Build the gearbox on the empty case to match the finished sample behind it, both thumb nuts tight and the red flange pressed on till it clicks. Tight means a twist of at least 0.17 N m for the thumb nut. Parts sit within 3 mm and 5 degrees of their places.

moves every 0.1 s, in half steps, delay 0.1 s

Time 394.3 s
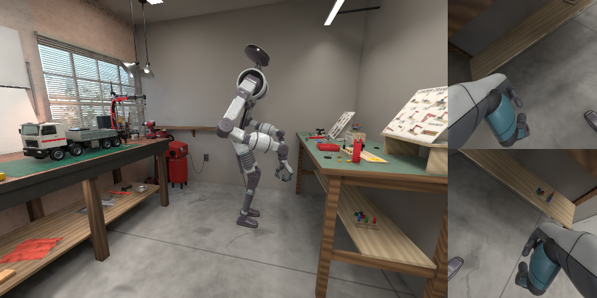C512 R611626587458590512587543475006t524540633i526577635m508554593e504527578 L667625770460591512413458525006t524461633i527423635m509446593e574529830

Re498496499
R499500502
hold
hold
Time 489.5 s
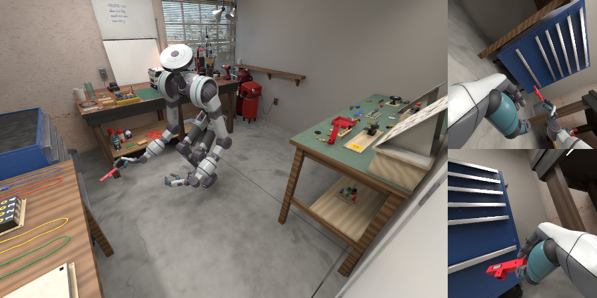C534 R243791602441539429424444533015t521538653i530574654m506574654e370729690 L379786564430501571570483569033t521469653i530415655m506415655e502727616

R500544500e502546498 L500544500e496544504
R500542500e504546500 L500542498e496544504
R500540500e504546500 L498542498e496544504
R500540500e504546498 L498542500500500502500e496544502
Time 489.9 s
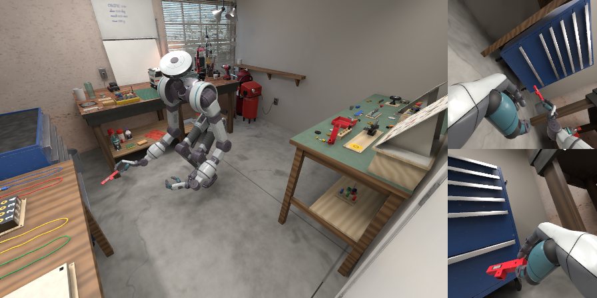C534 R243799602441539429424444533015t521538653i530574654m506574654e370736690 L380794564430501571570483569033t521469653i530415655m506415655e501734616

R500540498e502546498 L500542500e496544504
R500540498e504548498 L500538498e498544506
R500534498e508548498 L498534498e500544508
R500526498498500502500e510544501 L498528500e504540506
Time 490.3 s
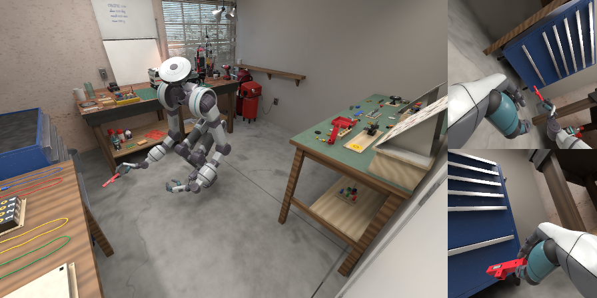C534 R242807602441539430424444533015t521538653i530574654m506574654e371746689 L379802564430501571570484569033t521469653i530415655m506415655e500743617

R498518498e506532498 L500522500e500530506
R498512500e502520498 L500514498e498518506
Re500508498 Le494508506
R500502500 L500502500498500500500
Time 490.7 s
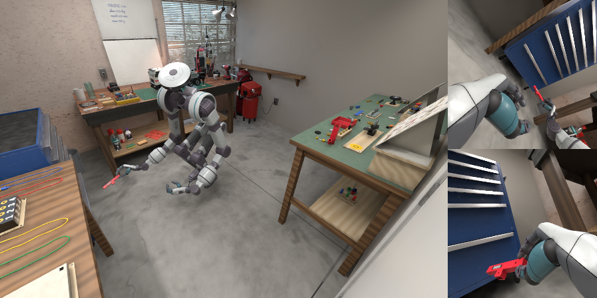C534 R242811602441538429424444533015t521538653i530574654m506574654e373753689 L379806564430501571570484569033t521469653i530415655m506415655e500750618

hold
hold
hold
L500502500e515498483
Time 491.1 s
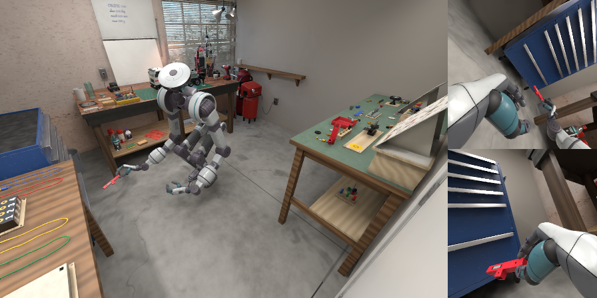C534 R242811602441538429424444533015t521538653i530574654m506574654e373753689 L379807564430501571570484570033t521469653i530415655m506415655e500750618

Le539494456
Le556490435
Le556486429
Le550486429
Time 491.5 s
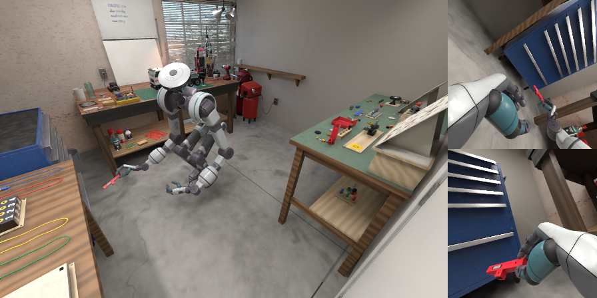C534 R242811602441538429424444533015t521538653i530574654m506574654e373753689 L379807564430501571570484569033t521469653i530415655m506415655e510748607

Le542484428
Le536484428
Le532482430
L502502500e526484431
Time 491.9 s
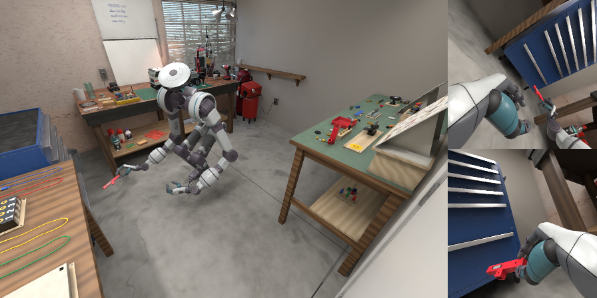C534 R242811601441538429424444533015t521538653i530574654m506574654e373753689 L379807564430501571570484569033t521469653i530415655m506415655e516746596

Le522484433
Le518482435
Le514482435
Le510482436
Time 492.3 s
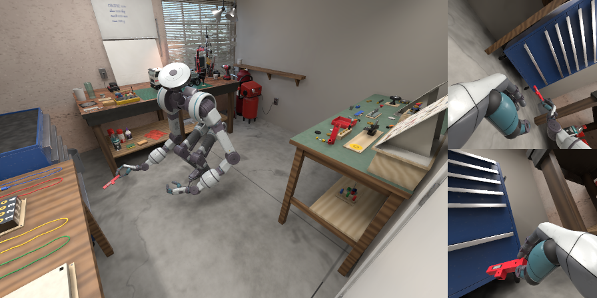C534 R242811602441538429424444533015t521538653i530574654m506574654e373753689 L379807564430501571570484570033t521469653i530415655m506415655e521742582

Le508484440
Le505486454
hold
hold
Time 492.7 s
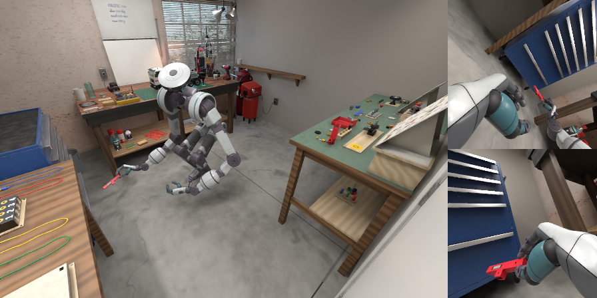C534 R242811602441538429424444533015t521538653i530574654m506574654e373753689 L379807564430501571570484570033t521469653i530415655m506415655e522739571

hold
R500502500 L500502500
R502512502e504510498 L500512502e498520536
R502526502e508526496 L500526502e494546570
R502544502e508544495 L502542504502500500500e489564587
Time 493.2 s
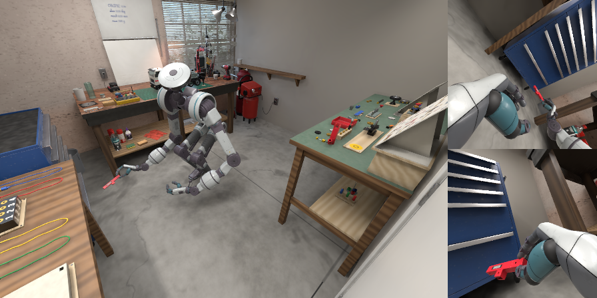C534 R242812602441538429424444533015t521538653i530574654m506574654e373753689 L379808563430501571570484570033t521469653i530415655m506415655e522740572

R500552500500500500500e504550494 L502552500e479570585
R500558500e500550492 L500558500e473570577
R500550500e502548494 L498550500e476562559
R500544500e502546496 L498546498e481554545
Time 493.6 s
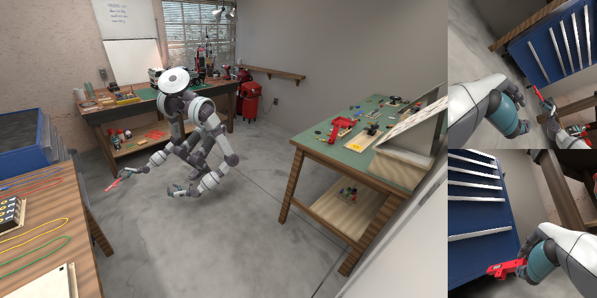C534 R242823602441539429424444533015t521538653i530574654m506574654e373763687 L379818564430501571570484569033t521469653i530415655m506415655e518754589

R500542498e502544496 L500544498e481552541
R500542498e502544496 L498542498e477550541
R500540498498500500500e502542496 L498540498e478548539
R498538498e500540496 L498538500e476546539
